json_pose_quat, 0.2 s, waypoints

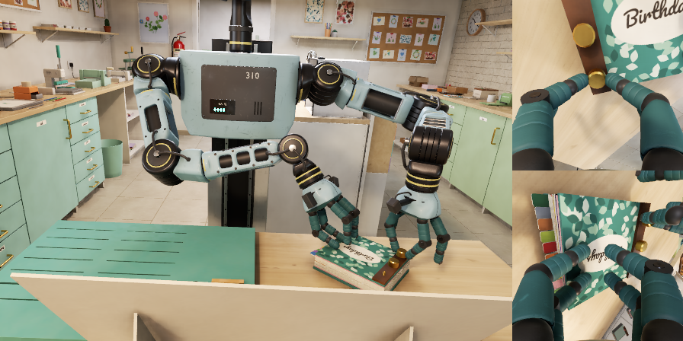R 396 249 59, 40 51 -76, 47 60 65, 14, tips 19 -15 131, 19 15 131, -19 15 131, -19 -15 131. L 425 377 60, 0 0 -100, -84 -54 0, 15, tips 19 15 132, 19 -17 131, -19 -56 131, -19 56 131. Base. Camera 1062 39 441, -94 2 -33, 0 100 4
{"right": {"position": [0.396, 0.249, 0.059], "rotation": [0.111, 0.304, 0.888, 0.327], "gripper": 0.014, "thumb": [0.019, -0.015, 0.131], "index": [0.019, 0.015, 0.131], "middle": [-0.019, 0.015, 0.131], "ring": [-0.019, -0.015, 0.131]}, "left": {"position": [0.425, 0.377, 0.060], "rotation": [0.000, 0.877, -0.481, -0.002], "gripper": 0.015, "thumb": [0.019, 0.015, 0.132], "index": [0.019, -0.017, 0.131], "middle": [-0.019, -0.056, 0.131], "ring": [-0.019, 0.056, 0.131]}, "base": [0.000, 0.000, 0.000]}

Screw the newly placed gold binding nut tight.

{"right": {"position": [0.396, 0.248, 0.050], "rotation": [0.111, 0.305, 0.890, 0.321], "gripper": 0.030, "thumb": [0.019, -0.031, 0.134], "middle": [-0.019, 0.015, 0.132], "ring": [-0.019, -0.033, 0.135]}, "left": {"position": [0.435, 0.381, 0.060], "rotation": [0.000, 0.743, -0.669, -0.002], "gripper": 0.000, "thumb": [0.019, 0.010, 0.130], "index": [0.019, -0.013, 0.130]}}
